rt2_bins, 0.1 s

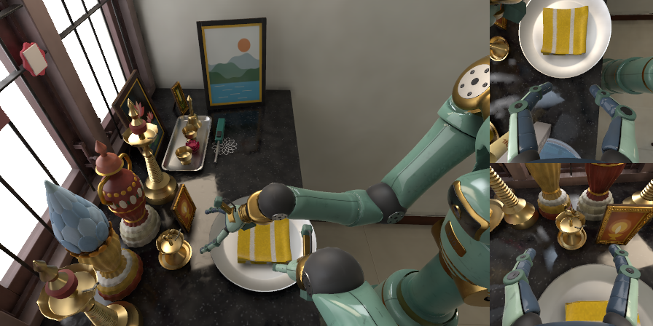R 519 -50 121, 81 2 -59, 3 -100 0, 80, tips 0 -45 97, 0 46 97. L 349 46 164, 12 -44 -89, -99 0 -14, 40, tips 0 25 96, 0 -25 97. Camera 421 257 644, 4 -69 -72, -100 -4 -1

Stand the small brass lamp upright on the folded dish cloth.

0 128 128 128 128 128 128 10 128 128 128 128 128 128 128 128 128 128 128 128 132 128 128 128 128 128 128
